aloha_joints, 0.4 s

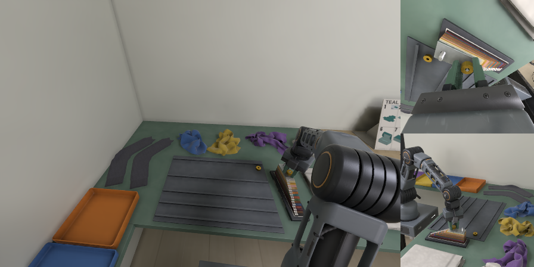R joints 21 23 96 0 61 24, 495 -168 105, 0 0 -100, -71 -71 0, 24. Torso joints 405. Base. Camera 27 176 628, 80 9 -60, 11 -99 0
[0.368, 0.394, 1.680, 0.000, 1.064, 0.419, 0.25, 0.405, 0.000, 0.000, 0.000]

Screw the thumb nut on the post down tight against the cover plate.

[0.365, 0.395, 1.680, -0.001, 1.068, 1.310, 0.23, 0.405, 0.000, 0.000, -0.001]
